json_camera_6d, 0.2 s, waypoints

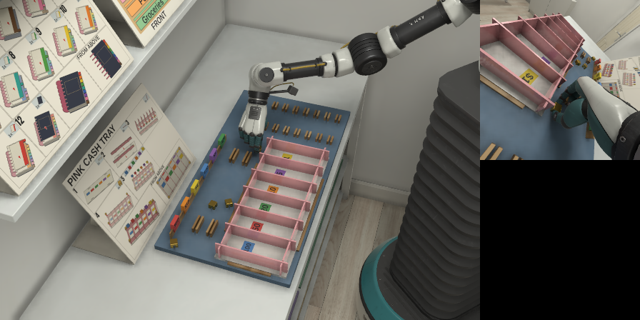R 56 -41 1790, 2 73 68, -26 66 -71, 7, tips 15 31 124, 15 61 125, 6 44 68, -10 40 60, -21 39 55. Base. Camera 1261, -2 -71 -70
{"arm": {"position": [0.056, -0.041, 1.790], "rotation": [0.967, 0.160, -0.200, -0.255, 0.660, -0.707], "gripper": 0.007, "thumb": [0.015, 0.031, 0.124], "index": [0.015, 0.061, 0.125], "middle": [0.006, 0.044, 0.068], "ring": [-0.010, 0.040, 0.060], "little": [-0.021, 0.039, 0.055]}, "base": [0.000, 0.000, 0.000]}

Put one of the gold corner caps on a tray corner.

{"arm": {"position": [0.055, -0.045, 1.787], "rotation": [0.967, 0.160, -0.200, -0.255, 0.659, -0.707], "gripper": 0.000, "thumb": [0.016, 0.043, 0.121], "index": [0.018, 0.049, 0.121], "middle": [0.006, 0.044, 0.066], "ring": [-0.010, 0.041, 0.058], "little": [-0.021, 0.039, 0.053]}, "base": [0.000, 0.000, 0.000]}
